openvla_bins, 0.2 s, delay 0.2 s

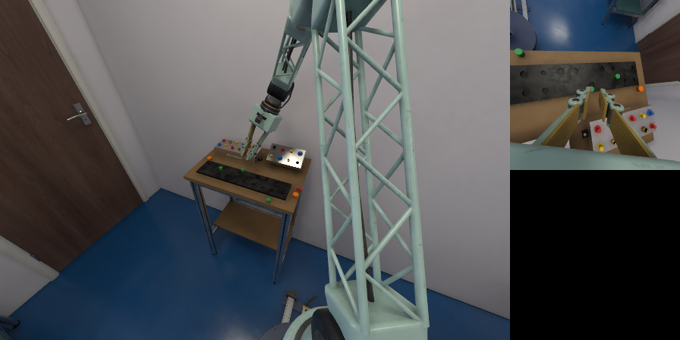R -38 -82 928, -42 75 51, -73 -61 30, 22. Base. Head -21 39. Camera 1523, 0 -78 -63

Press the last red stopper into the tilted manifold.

154 138 116 120 123 153 32 128 128 128 128 128
